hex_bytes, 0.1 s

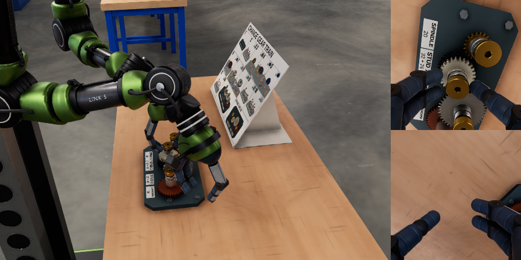R -1 536 614, 0 100 0, -79 0 61, 38, tips 0 -28 145, 12 27 146, -12 27 146. L -93 614 902, -1 100 -1, 97 1 25, 32, tips 0 25 145, 12 -24 147, -12 -24 147. Base. Camera 698, -1 53 85, 100 2 0

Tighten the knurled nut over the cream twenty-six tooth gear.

800800800800800800B3B8008008008008008008008008007FB8037FD808814636BF0800800800800800800800800800800800800
